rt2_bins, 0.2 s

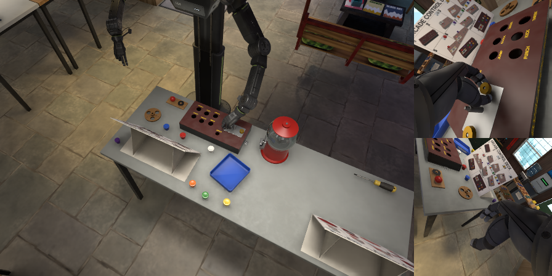R 397 -297 1013, 0 0 -100, 76 65 0, 50, tips 13 8 104, 20 71 106, 5 71 105, -8 34 56, -18 33 50. L 439 422 874, -1 0 -100, -78 62 1, 23, tips 12 -23 104, 20 -60 106, 5 -57 105, -8 -33 55, -18 -33 50. Base. Camera 1252 720 2090, -47 -25 -84, -47 88 0

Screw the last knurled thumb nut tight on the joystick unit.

0 128 127 128 128 128 128 96 128 128 128 128 128 128 128 128 128 128 128 128 128 128 128 128 126 128 127 127 201 166 128 129 128 128 128 128 128 128 128 128 128 128 128 128 128 128 128 128
